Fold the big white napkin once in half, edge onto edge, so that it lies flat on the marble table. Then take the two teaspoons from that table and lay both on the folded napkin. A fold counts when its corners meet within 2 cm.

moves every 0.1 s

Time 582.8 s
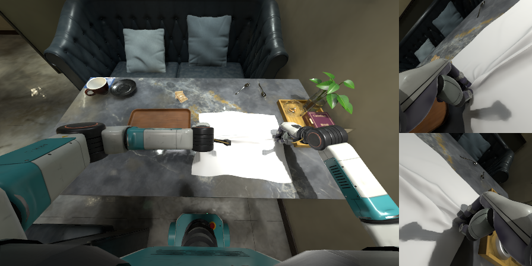C558 R598637325500600500499500600000t516538621i524551620m506551622r491531576l482531568e609589220 L510637324500600501501501400000t517461621i524448620m506450623r491470573l482469565e428579289

Lr500500502l500499503
Rl501501501 Li500502500
R500499497t500498501i500502501m500503501 Lt499501501l500500502
R500497494t500496501i501508502m500508501r500500501l500501502
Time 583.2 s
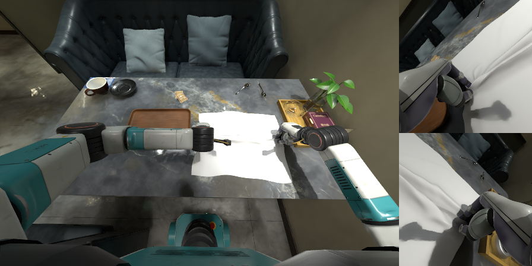C558 R597636324500600500499500600002t515536622i523552620m506553623r492531576l482532569e609588219 L510637324500600500501500400000t516462621i524448620m506450622r491470575l482468567e428579289

R499497492t500494501i500513503m500512501r500501501 Lm500499500
R499498492t500494500i500512502m500511500 Ll501500501
R500501495
R500504498 Lr500499500
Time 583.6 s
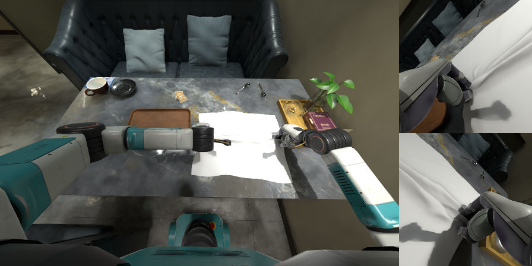C558 R597636322500600501499499600021t515530622i524565623m506565623r492532578l482532570e610588216 L510637324500600500501500400000t516462621i524448620m506449622r492470576l482469568e428579289

R500504499
Ll500499501
R500502500
Lr500501500
hold
R500503500
Rt500501501i500497500m500499500
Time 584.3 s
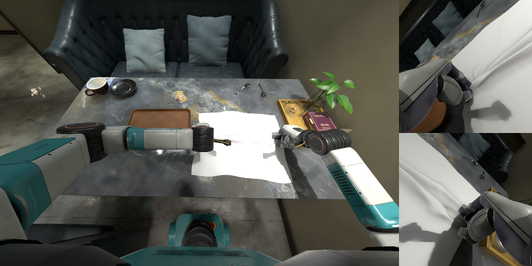C558 R597637322500600501499499600021t515529622i524566623m506565623r492532578l482532570e610588216 L510637324500600500501500400000t516462621i524448620m506449622r492469577l482468569e428579289

Rt500504500i500493499m500496500
R500504499t500505500i500493499m500495500
Rt500506500m500495500
Rm500496500 Lm500501500
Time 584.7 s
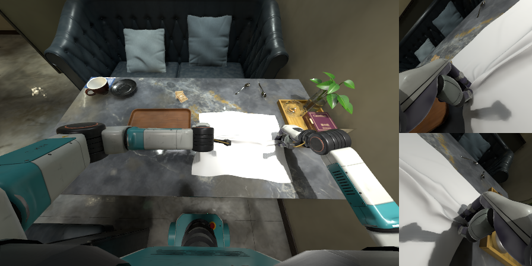C558 R597637322500600501499499600011t515533622i524559622m506560623r492532578l482532570e610588216 L510637324500600500501500400000t516462621i524448620m506449622r492469577l482468569e428579289

R500504500t500503500i500499500m500499500 L499506499
Rt503519492i498489497m500490496r500499498l501500499
Rt505534481i496481492m499482490r500499496l501499496 L499506499
Rt505532481i496482492m499482490l502499496
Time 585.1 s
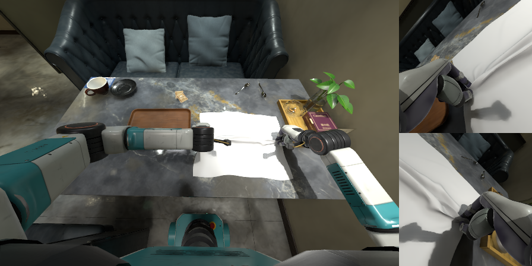C558 R597637322500600501499499600000t515541620i521554621m506555621r492531576l482532568e610588216 L510637324500600500500500400000t516462621i524448620m506449622r492469577l482468569e428579289

R500503500t504523488i499486495m499488494r500499496l502499496
R500503500t505525486i499484494m500487493r500499496l502500496
R500504500t504522489i495487495m500488495r500499496l501499496
Rt503516494i496492497m501491497r500499496l501499496
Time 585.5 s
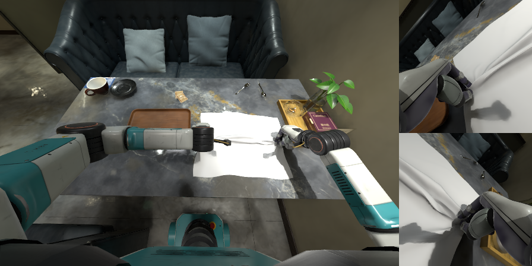C558 R597637322500600501499499600000t515543619i527551620m504553621r492530572l484531563e609588216 L510637324500600500500500400000t516462621i524448620m506449622r492469577l482468569e428579289

Rt502511497i495496499m502494499r500499496l500499496
Rt502507498m503496499r500499496
Rt501505499i498496499m501497500r500499496
Rt501503500i499497499m500498500r500500496l500501499
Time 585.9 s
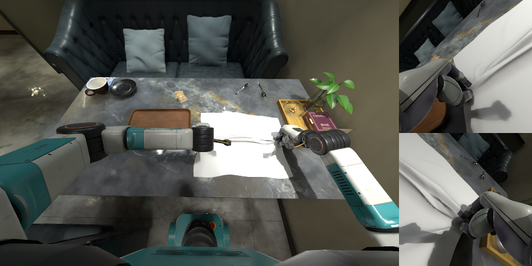C558 R597637322501600501499499600000t515541621i524553621m506553622r492529567l483530558e610588216 L510637324500600500500500400000t516462621i524448620m506449622r492469577l482468569e428579289

Rt501502500m500499500r500501498l500501502 L499506499
Rt500501500i499498499r500501500l500501504
Rr500501503l500501505
Ri500498499r499500504l500501505
Rt500500501m500500501r499500504l500500505
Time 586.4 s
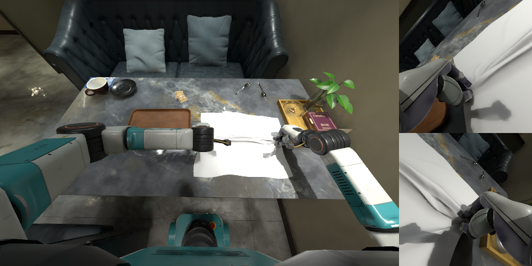C558 R597637322500600501499499600000t515541621i524553621m506553622r492530570l483531562e610588216 L510637324500600500500500400000t516462621i524448620m506449622r492469577l482468569e428579289

Rm500499500r499500503l500500505
Rt501505499i499496499m500498499 Lt500496499i499504499m500503499r500500499
Rt501510496i498494498m500495498r500500497l501500499 Lt500491497i498506498m499505498r500501496l501501497
Rt502512495i498493497m500493497r500499496l502500497 Lt500488496i498507498m499507497
Rl502500496 Lr500501496l502500496
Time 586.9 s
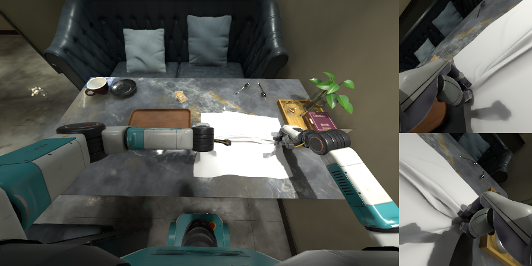C558 R597637322501600501499499600000t515541621i525553621m507553623r491529571l483531563e610588216 L510637324500600500500500400000t516462621i524449620m506450622r492470574l482469566e428579289

Rr500499496l501500496 Lr500501496l502500496
Rt501512495r500499496l501500497 Lr500501496l501500496
R499504499r500499496l500500497 L499503499r500501496l501501496
R498500499r500500496 L500499499r500501496l500501496
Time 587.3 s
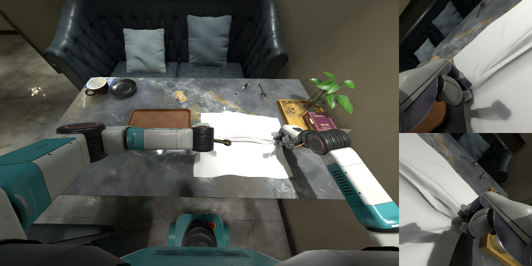C558 R597637322500600501499499600000t516541621i525553620m507553623r492528567l483531559e610588216 L510637324500600500500500400000t516461621i524449620m506450623r492471570l484469560e428579289

R498495499r500500496l500500498 L500495500m500507497r500501496
R499491499 L500491500t501488495i498507497r500500496l500500498
R500487500r500500497 L500487499r500500497
R500486500 L500486499r500500497
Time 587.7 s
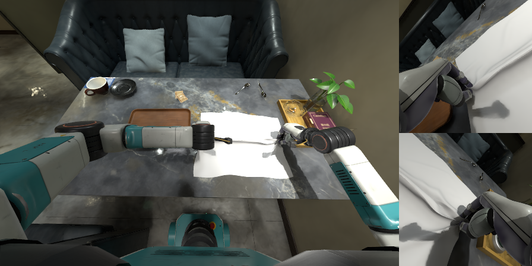C558 R597632322500600501499499600000t516541621i525553620m507553623r492528565l483531557e611587216 L510632324500600500500500400000t516461621i525450620m507450623r492472566l483469557e427578290

R500489500r500501498 L500490500
Lr500499498
L500499500l501500500
Lr500499498
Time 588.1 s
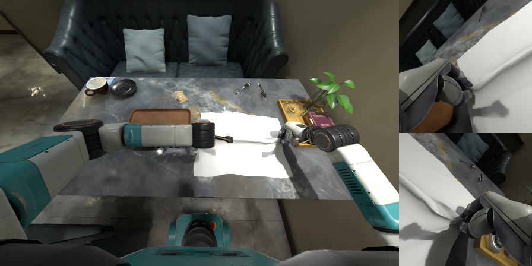C558 R597631321500600500499500600000t516541621i525553620m507553623r492529564l483531556e611586216 L510631324500600500501500400000t516461621i525450620m507450623r493471564l483469557e427577290

hold
hold
hold
L499500499
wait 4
R500491501 L500491501
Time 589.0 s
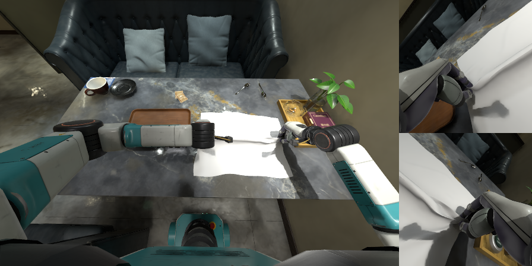C558 R597631321500600500499500600000t516541621i525553620m507553623r492529564l483531556e611586216 L510631323500600500500500400000t516461621i525450620m507450623r493471564l483469557e427577290

R500481503500500501500 L500481503501499500500e500492507
R500475509501500501500 L500475508502499500500e500488510
R500473515502500500500 L500472515502500500500
R500469525502500500500 L500470524502500500500
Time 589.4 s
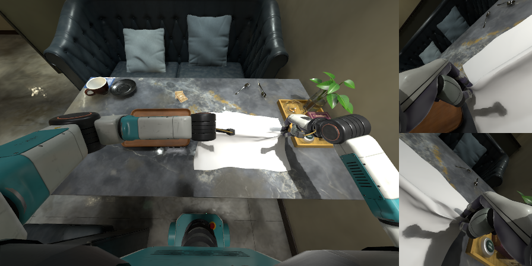C558 R597621326500600502499498600000t516541621i525553620m507553623r492529564l483531556e614584220 L510621327500600502501502400000t516461621i525450620m507450623r493471564l483469557e427573294

R499469533502500500500 L499469532503500500500
R500471538502500500500 L500470538
R500472539503500500500 L500472540502500500500e504479514
R500473540503500500500 L500473540503500500500e505479513
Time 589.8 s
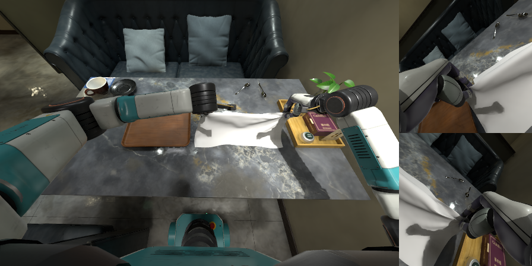C558 R597608341500600505499495600000t516541621i525553620m507553623r492529564l483531556e615583237 L510608343500600506501506400000t516461621i525450620m507450623r493471564l483469557e428565299

R500474540503500500500 L499473539503500500500e505481512
R500473539503500500500 L499473538503500500500
R499474539503500500500 L500474539503500500500
R498476537503500500500 L499476537503500500500
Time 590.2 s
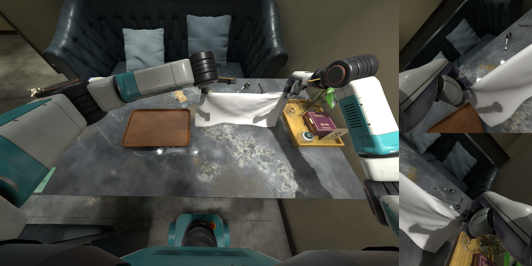C558 R597596359499600509499491600000t516541621i525553620m507553623r492529564l483531556e612579255 L509596361500600509501509400000t516461621i525449620m507450623r493471564l483469557e431557304

R499479533503500500500 L499478532503500500500
R499483526503500500500 L499483525503500500500
R500487518 L499487519e504490505
R500493509502500500500 L500493509e502493503
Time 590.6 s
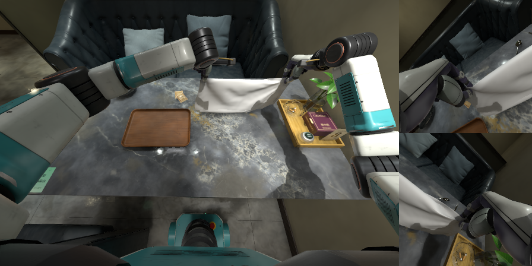C558 R596589371499599512499488599000t516541621i525553620m507553623r492529564l483531556e609576267 L509589373499599513501513401000t516461621i525449620m507450623r493471564l483469557e434552307

L500497502501500500500
R501499498 L501500499
L500500499
L500500499
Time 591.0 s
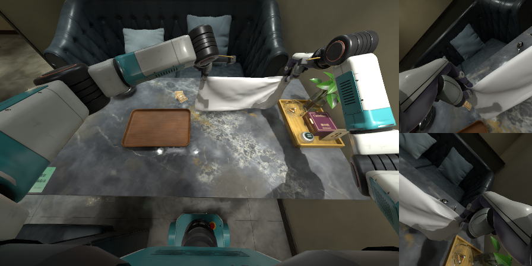C558 R597588372499599513499487599000t516541621i525553620m507553623r492529564l483531556e609576267 L509588374499599513501513401000t516461621i525449620m507450623r493471564l483469557e434551307

hold
hold
hold
hold
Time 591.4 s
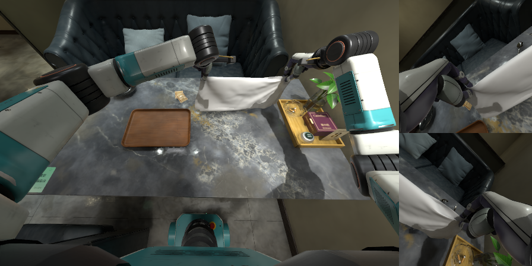C558 R597588372499599513499487599000t516541621i525553620m507553623r492529564l483531556e609576267 L509588374499599514501514401000t516461621i525449620m507450623r493471564l483469557e434551307

hold
hold
hold
hold
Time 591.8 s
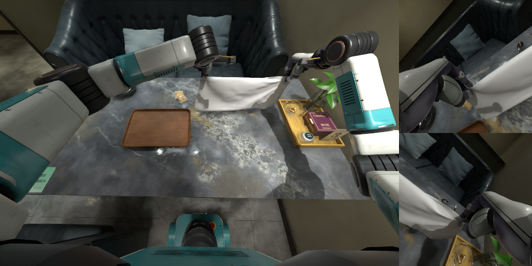C558 R597588372499599513499487599000t516541621i525553620m507553623r492529564l483531556e609576267 L509588373499599513501514401000t516461621i525449620m507450623r493471564l483469557e434551307

hold
hold
R499507495499500500500 L500508496
R499515489 L500517491499500500500
R500523484498500500500 L500525485498500500500
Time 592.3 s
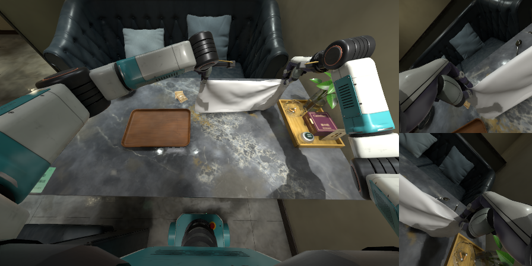C558 R596592369499599512499488599000t516541621i525553620m507553623r492529564l483531556e609577264 L509592372499599513501513401000t516461621i525449620m507450623r493471564l483469557e434554306

R500527480498500500500 L500527481498500500500
R499529477498500500500 L500530477498500500500
R500530476498500500500 L500530476498500500500e494514492
R501529474498500500500 L501529475498500500500e495513492
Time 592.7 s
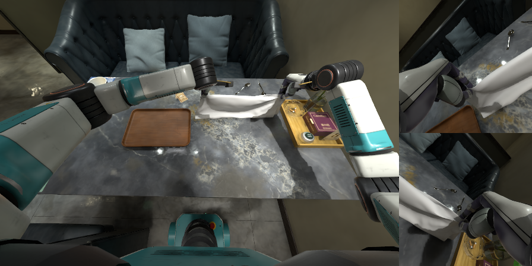C558 R596605360499600509499491600000t516541621i525553620m507553623r492529564l483531556e611582254 L509605362499600510501510400000t516461621i525449620m507450623r493471564l483469557e432561303

R501529473497500500500 L501528474497500500500e496514491
R500528474497500500500 L500529473497500500500
R499529474498500500500 L500529474498500500500
R500528472498500500500 L500528474498500500500
